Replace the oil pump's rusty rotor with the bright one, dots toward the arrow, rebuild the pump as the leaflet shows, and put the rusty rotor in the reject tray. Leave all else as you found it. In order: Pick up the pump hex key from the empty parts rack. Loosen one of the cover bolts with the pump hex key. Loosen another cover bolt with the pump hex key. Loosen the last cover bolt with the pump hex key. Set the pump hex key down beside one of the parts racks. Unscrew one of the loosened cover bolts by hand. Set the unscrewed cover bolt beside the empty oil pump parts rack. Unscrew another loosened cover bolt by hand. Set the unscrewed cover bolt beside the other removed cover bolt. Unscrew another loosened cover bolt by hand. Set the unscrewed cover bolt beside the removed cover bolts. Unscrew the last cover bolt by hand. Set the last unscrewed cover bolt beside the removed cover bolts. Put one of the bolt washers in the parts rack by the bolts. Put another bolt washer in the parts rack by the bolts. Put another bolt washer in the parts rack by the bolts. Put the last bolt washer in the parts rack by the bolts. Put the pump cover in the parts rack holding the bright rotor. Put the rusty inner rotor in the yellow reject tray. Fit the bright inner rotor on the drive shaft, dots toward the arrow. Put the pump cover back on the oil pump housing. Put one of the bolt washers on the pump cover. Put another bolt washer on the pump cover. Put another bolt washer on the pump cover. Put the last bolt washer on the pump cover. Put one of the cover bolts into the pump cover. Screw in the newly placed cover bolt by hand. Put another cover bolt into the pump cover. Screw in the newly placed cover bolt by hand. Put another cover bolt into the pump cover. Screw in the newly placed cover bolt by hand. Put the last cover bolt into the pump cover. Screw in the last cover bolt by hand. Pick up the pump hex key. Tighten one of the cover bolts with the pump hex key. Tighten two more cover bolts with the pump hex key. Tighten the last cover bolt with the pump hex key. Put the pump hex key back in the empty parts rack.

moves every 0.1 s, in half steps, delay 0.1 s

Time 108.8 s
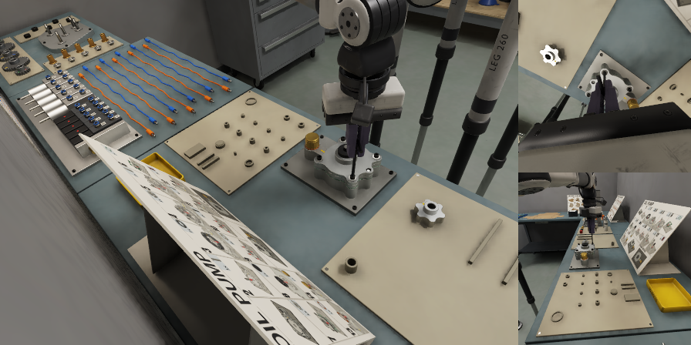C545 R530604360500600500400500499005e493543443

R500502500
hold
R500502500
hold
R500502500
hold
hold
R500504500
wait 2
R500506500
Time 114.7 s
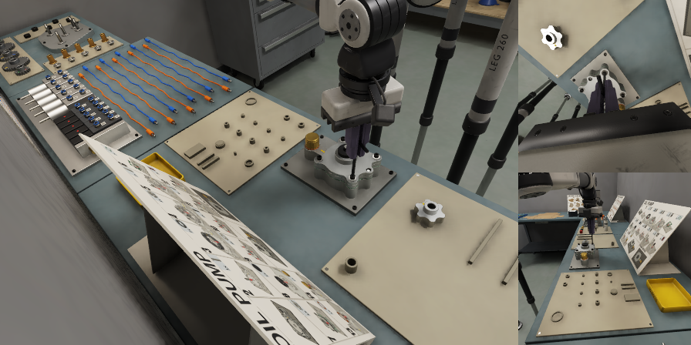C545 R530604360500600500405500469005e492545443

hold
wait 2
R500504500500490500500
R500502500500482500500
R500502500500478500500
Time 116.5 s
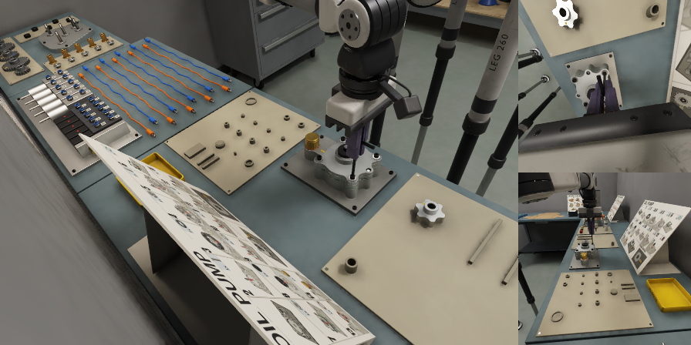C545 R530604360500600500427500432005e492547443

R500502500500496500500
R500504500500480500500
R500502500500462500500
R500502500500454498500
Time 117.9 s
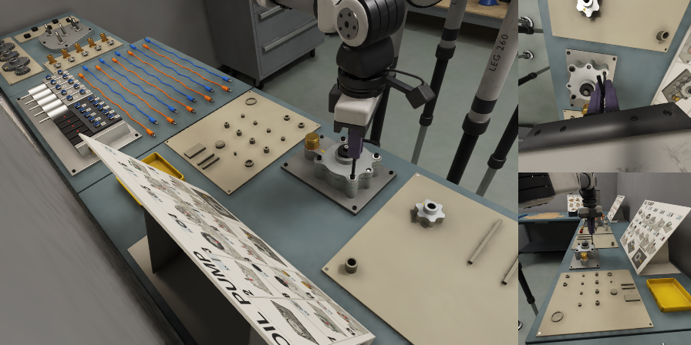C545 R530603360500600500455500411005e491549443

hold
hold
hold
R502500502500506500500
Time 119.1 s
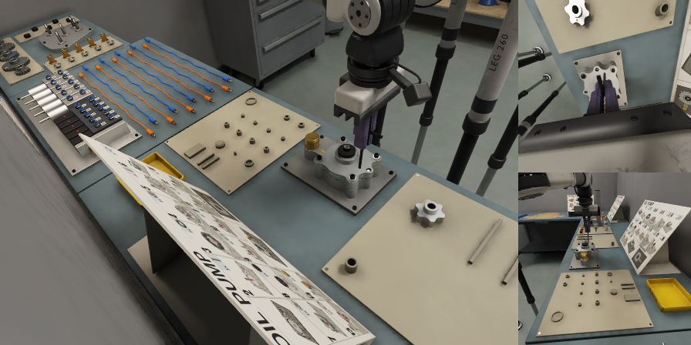C545 R534602364501600500425501434005e492546444

R512498512500536500500
R512498512500534500500
R512498512500534500500
R514498511500534500500
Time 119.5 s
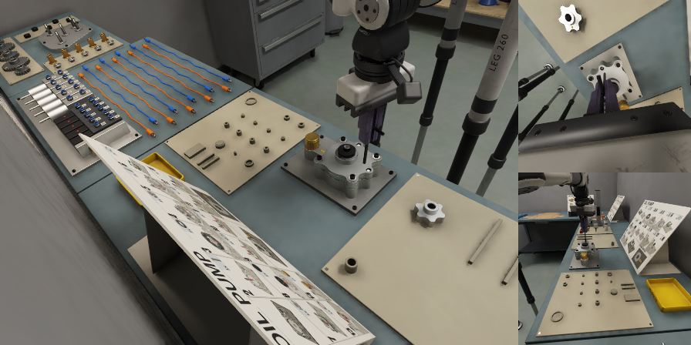C545 R537602367500600500410500456005e492543446

R514498511500534500500
R512498510502534500500
R512500512502534500500
R513500514500534500500
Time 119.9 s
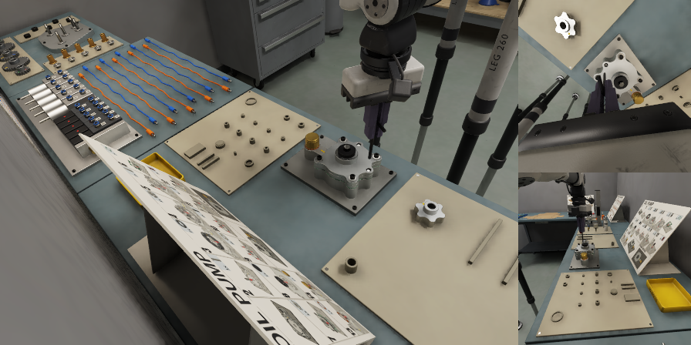C545 R539601369500600501402500481005e493540447

R512500512500534500500
R512504512500532500500
R512508512500528500500
R510506510500520500500
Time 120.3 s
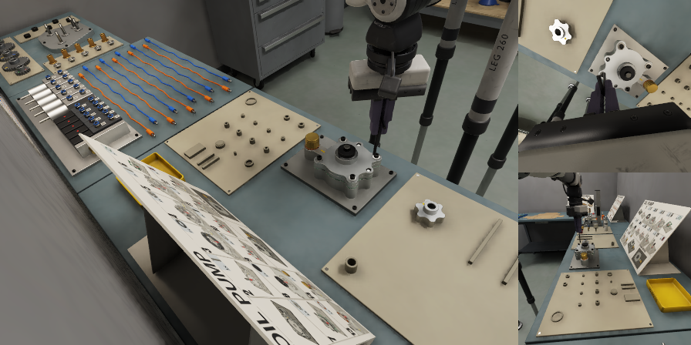C545 R542602372500600500400500506005e494537448

R506504506500514498500
R502502502500508498500
hold
hold
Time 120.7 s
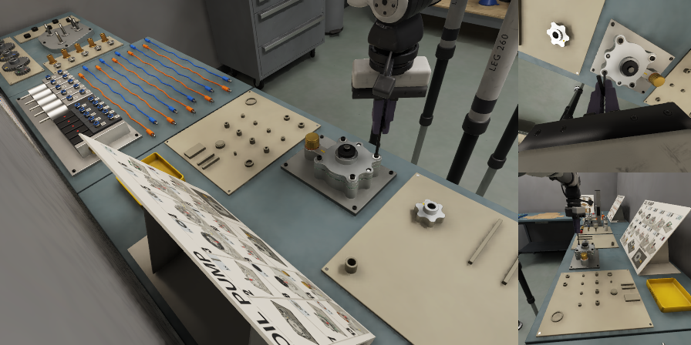C545 R543603373501600500401501515005e494536449

hold
hold
hold
hold
hold
hold
R500498500
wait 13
R500502500
R500504500
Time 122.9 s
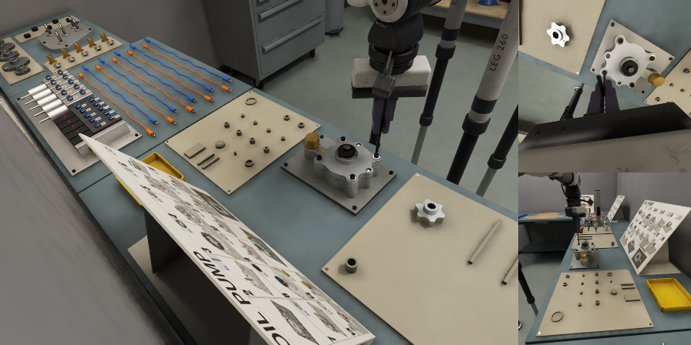C545 R543602373501600500401501515005e494536449

R500504500
hold
R500502500
R500504500
hold
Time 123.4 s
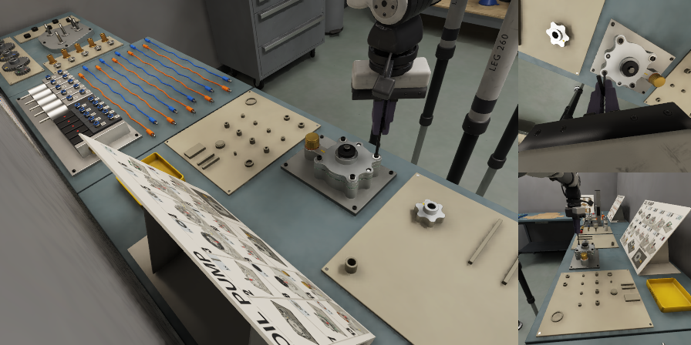C545 R543603373501600500401501515005e494536449

hold
hold
hold
R500500500500500500500
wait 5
R500502500
R500504500
hold
hold
hold
R500504498
hold
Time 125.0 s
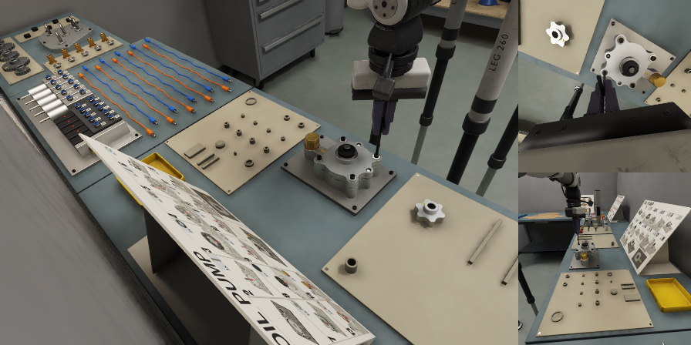C545 R543603373501600500401501515005e494536449

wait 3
R500504500
hold
hold
R500502502
hold
R500504502
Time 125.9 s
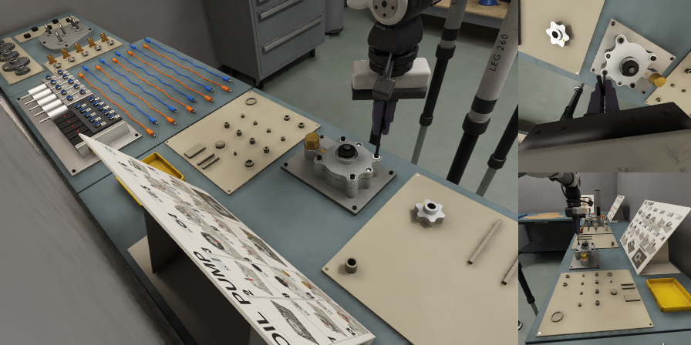C545 R543603373501600500401501515005e494536449

R500504500
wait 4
R498504500
hold
hold
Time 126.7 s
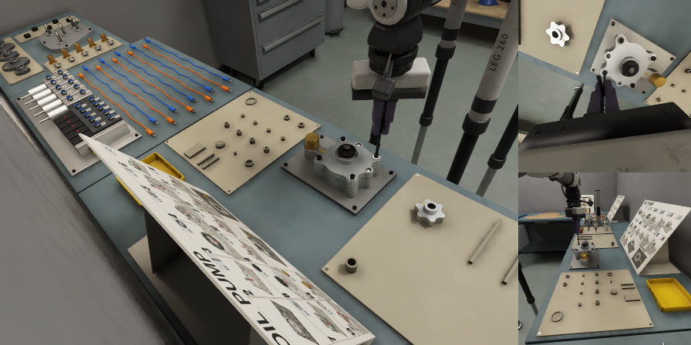C545 R543603373501600500401501515005e494536449

hold
R500502500
hold
R500504500
hold
hold
R502504500
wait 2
R500502500
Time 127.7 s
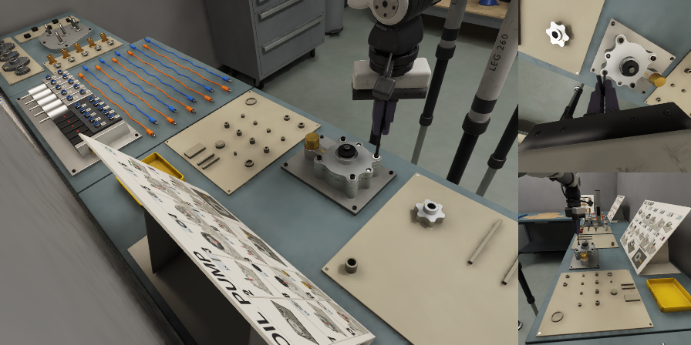C545 R543603373501600500401501515005e494536449

hold
R500504500
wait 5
R500500500
R500498500
R500496500500500502500
R500494500498500502500
hold
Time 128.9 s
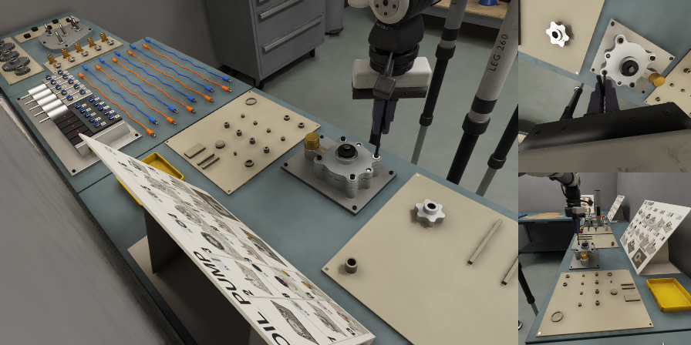C545 R543603373500600500401500515005e494536449

hold
R500500500
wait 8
R500502500
R500504500
R500506500
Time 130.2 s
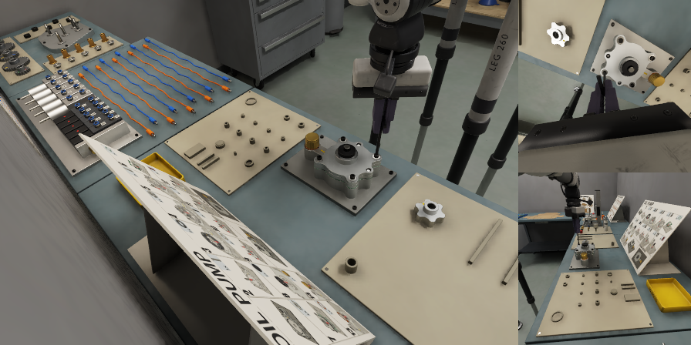C545 R543603373500600500401500515005e495535449

hold
R500504500
R500504500
R500506500
R500500500
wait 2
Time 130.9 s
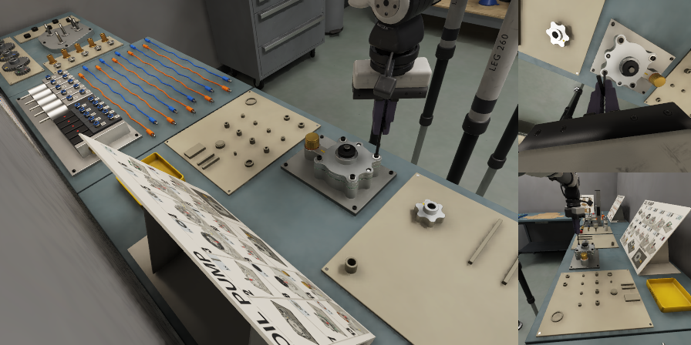C545 R544603373500600500401500515005e494536449

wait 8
R500502500
R500504500
hold
R500504500500496500500
R500504500500490500500
R500504500500486500500
R500504500500484500500
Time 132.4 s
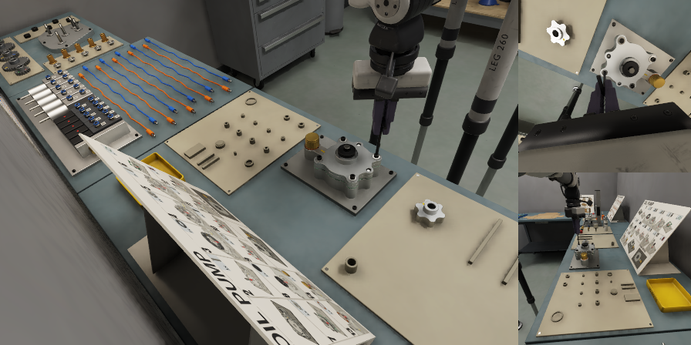C545 R544603373500600500401500512005e494536449

R500504500500484500500
R500504500500484500500
R500504500500482500500
R500504500500482500500
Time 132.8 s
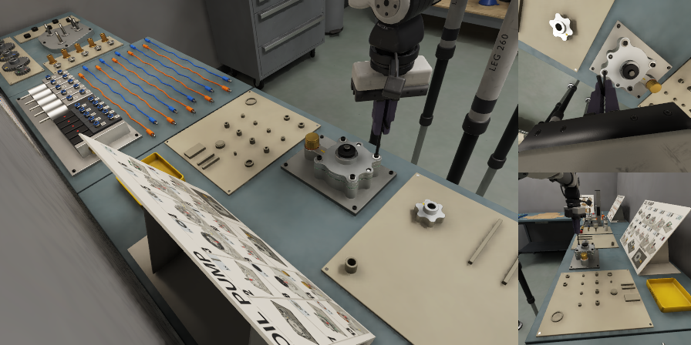C545 R544603373500600500400500500005e494537449

R500504500500484500500
R500504500500484500500
R500502500500484500500
R500504500500484500500
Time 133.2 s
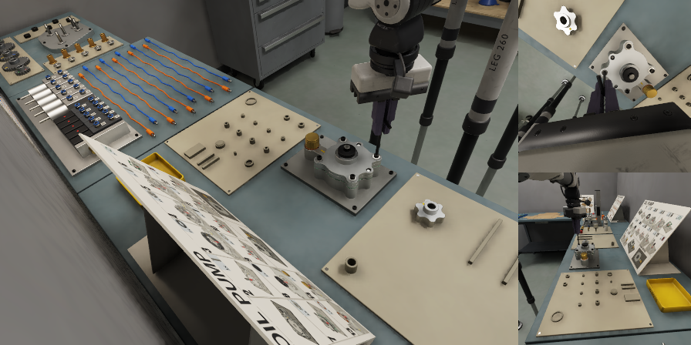C545 R544603373500600499401500487005e494538449

R500504500500484500500
R500500500500484500500
R500500500500484500500
R500502500500484500500
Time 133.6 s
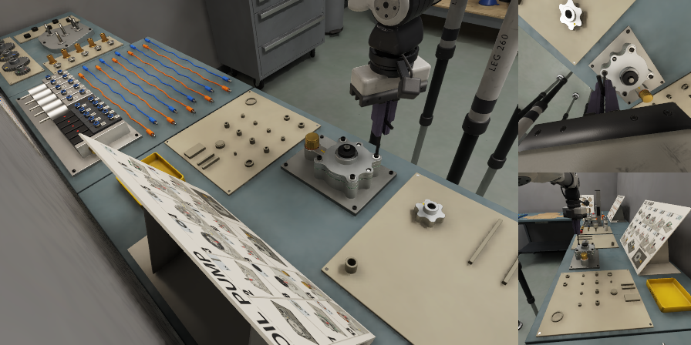C545 R544604373500600500403500475005e493540449

R500500500500506500500
hold
hold
hold
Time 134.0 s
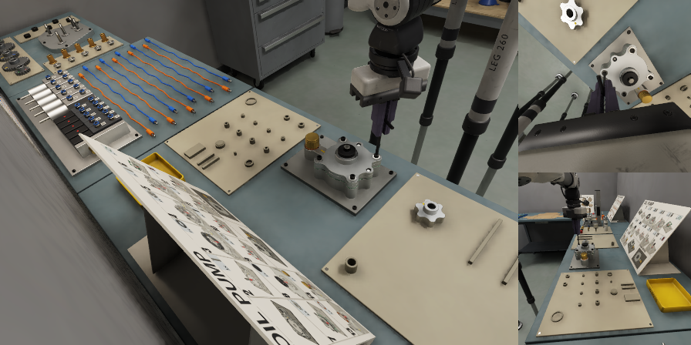C545 R544604373500600499403500475005e493540449

hold
hold
R500502500
R500504500
R500506500
hold
hold
R500504500
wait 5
R500506500
hold
R500508500
hold
R500508500500498500500
R500508500500492500500
R500508500500486500500
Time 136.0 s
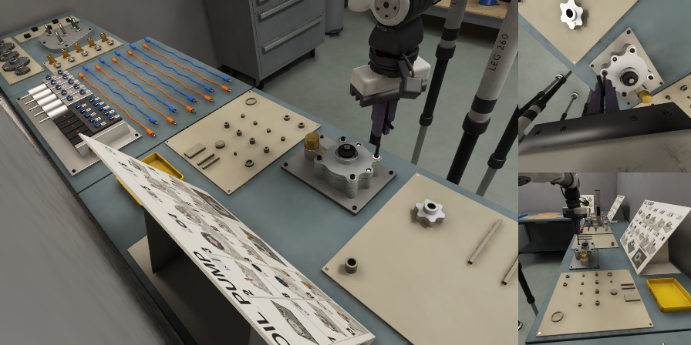C545 R544604373500600499403500475005e493540449

R500508500500484500500
R500506500
R500506500500500500500
R500504500500506500500
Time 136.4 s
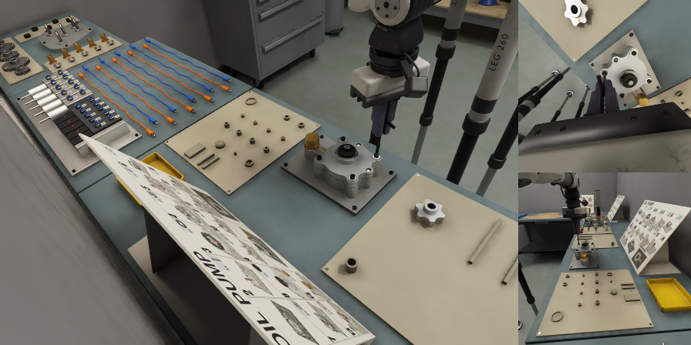C545 R544604373500600499406500466005e493540449

R500504500500510500500
R500504500500508500500
R500506500
hold
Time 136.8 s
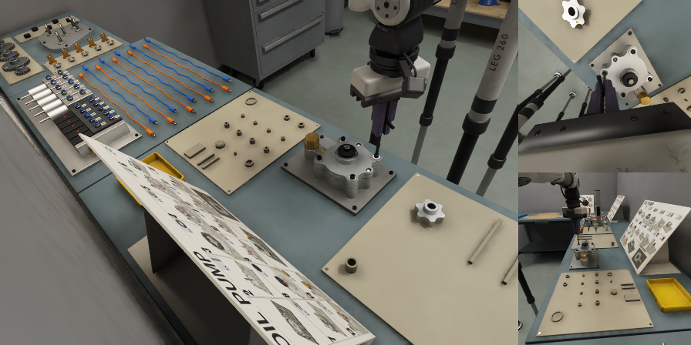C545 R544604373500600499404500471005e493540449

R500504500
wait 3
R500504500500496500500
R500506500500492500500
R500504500500492500500
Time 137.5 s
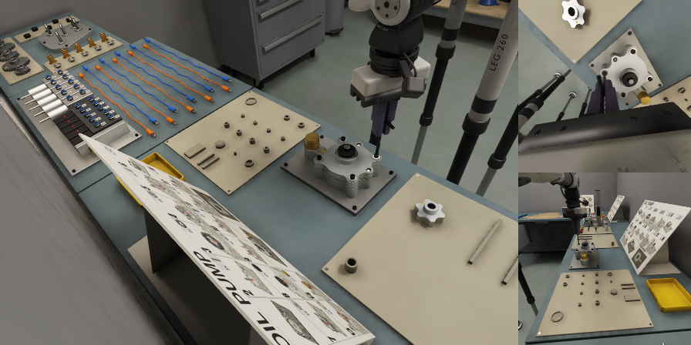C545 R544604373500600499404500471005e493540449

hold
hold
R500506500500498500500
hold
